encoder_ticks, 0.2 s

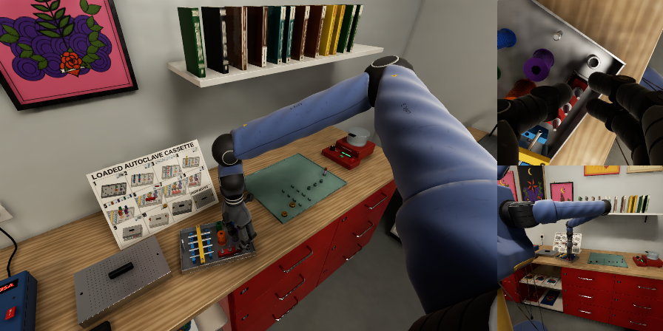R joints 101 42 -118 121 -70 0 -35, 606 -220 70, -8 -2 -100, -93 -37 8, 15, tips 0 -20 176, 15 17 178, -15 18 178. Torso joints 783. Base. Camera 137 -43 755, 73 -34 -59, -42 -91 0
3195,2521,702,3421,1249,2050,1649,15,0,-20,176,15,17,178,-15,18,178,783,0,0,2048

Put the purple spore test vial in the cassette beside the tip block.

3231,2550,704,3419,1229,2086,1619,18,0,-21,176,15,19,178,-15,20,178,786,0,0,2048
